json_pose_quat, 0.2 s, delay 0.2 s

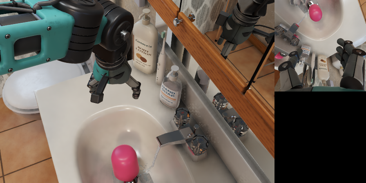R 195 -411 267, 13 -7 -99, 63 78 2, 76, tips 0 -48 122, 19 42 123, 0 42 123, -19 42 123. Camera -190 -292 779, 56 -25 -79, -41 -91 1
{"arm": {"position": [0.195, -0.411, 0.267], "rotation": [0.072, 0.333, 0.940, -0.014], "gripper": 0.076, "thumb": [0.000, -0.048, 0.122], "index": [0.019, 0.042, 0.123], "middle": [0.000, 0.042, 0.123], "ring": [-0.019, 0.042, 0.123]}}

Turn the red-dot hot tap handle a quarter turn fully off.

{"arm": {"position": [0.172, -0.453, 0.216], "rotation": [0.153, 0.621, 0.768, 0.030], "gripper": 0.064, "thumb": [0.000, -0.039, 0.122], "index": [0.019, 0.034, 0.123], "middle": [0.000, 0.034, 0.123], "ring": [-0.019, 0.034, 0.123]}}
